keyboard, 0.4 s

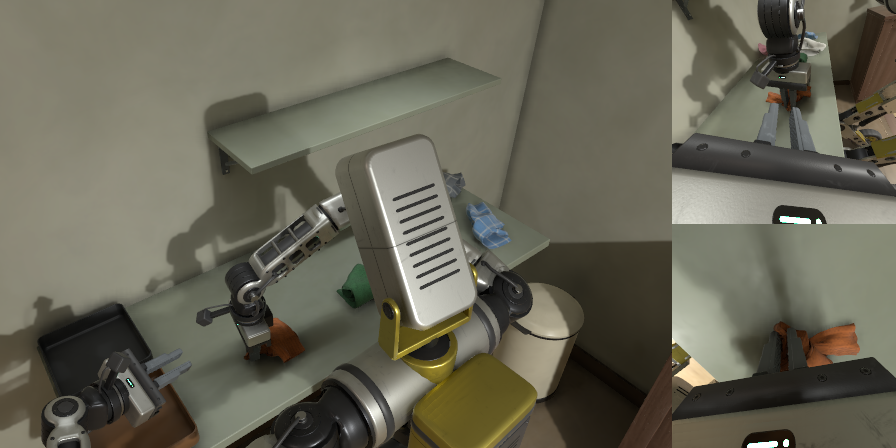R -174 902 753, -3 100 7, -46 -8 88, 11. L -277 776 625, 59 28 76, 65 40 -64, 17. Base. Camera 917, 0 60 80, 100 0 0

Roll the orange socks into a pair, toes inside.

R> a1 w4 x4
